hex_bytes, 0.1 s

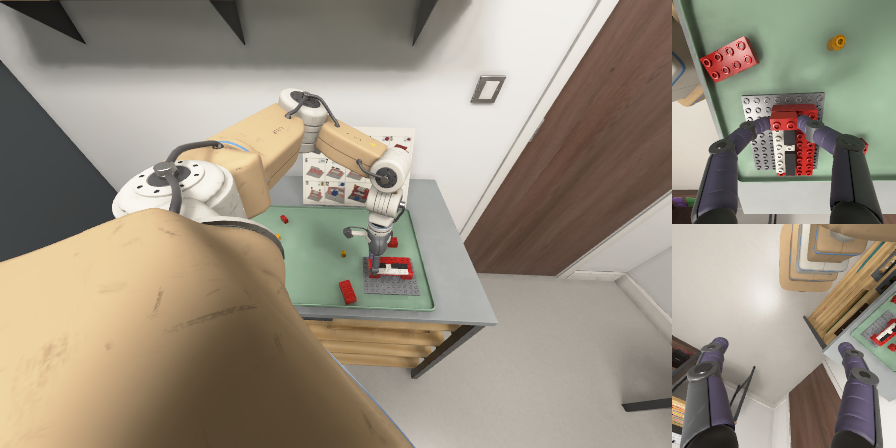R 331 194 -109, 0 100 0, -53 0 84, 126, tips 0 -74 146, 0 74 147. L 105 549 372, 0 100 -2, 5 2 100, 27, tips 0 22 146, 0 -22 146. Base. Head 58 46. Camera 614, 0 72 70, 100 0 0

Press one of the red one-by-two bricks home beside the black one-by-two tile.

8008008008008008000008008008008008008007F67F58048017F2800E62800800800800800800800800800800800
